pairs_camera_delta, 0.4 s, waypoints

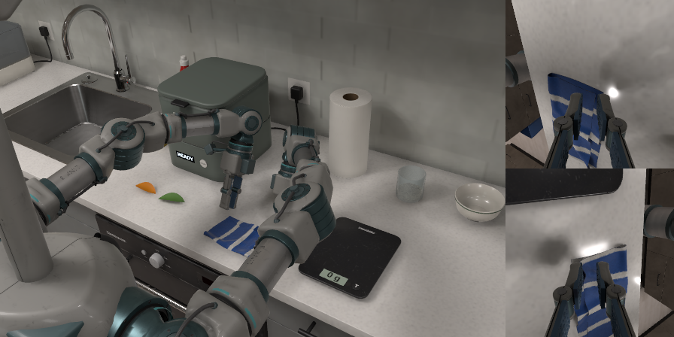R 70 147 1245, -18 97 17, -59 3 -81, 16. L -63 88 1344, -21 96 19, 59 -4 81, 16. Base. Camera 888, -7 -81 -58

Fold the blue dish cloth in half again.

R: position x=+0 y=+0 z=+0 rotation rx=+0.1 ry=+0.0 rz=-0.2 | L: position x=-1 y=+0 z=-1 rotation rx=+0.3 ry=+0.0 rz=-0.1
